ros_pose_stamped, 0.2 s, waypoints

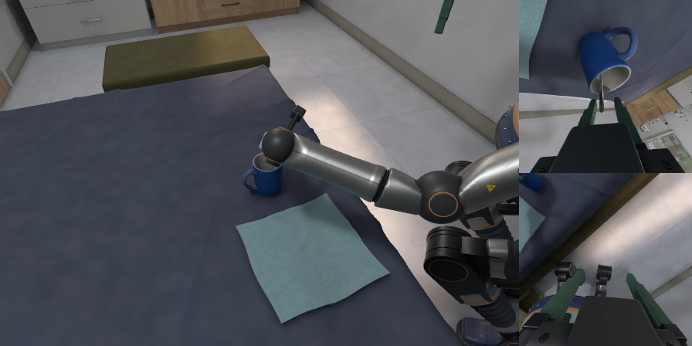R 359 -139 348, 1 0 -100, 0 -100 0, 80. L 629 209 111, 34 -68 -65, 93 17 32, 32. Camera 327 816 657, 38 -63 -68, -88 -48 -4
right_pose: {position: {x: 0.3585, y: -0.1394, z: 0.3476}, orientation: {x: 1.000, y: 0.000, z: 0.005, w: 0.000}}
right_gripper: {position: 0.0800}
left_pose: {position: {x: 0.6287, y: 0.2086, z: 0.1111}, orientation: {x: 0.630, y: 0.655, z: -0.138, w: 0.395}}
left_gripper: {position: 0.0322}

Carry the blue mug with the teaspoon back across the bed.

right_pose: {position: {x: 0.3585, y: -0.1394, z: 0.3479}, orientation: {x: 1.000, y: 0.000, z: 0.005, w: 0.000}}
left_pose: {position: {x: 0.6240, y: 0.2200, z: 0.1275}, orientation: {x: 0.631, y: 0.654, z: -0.138, w: 0.393}}
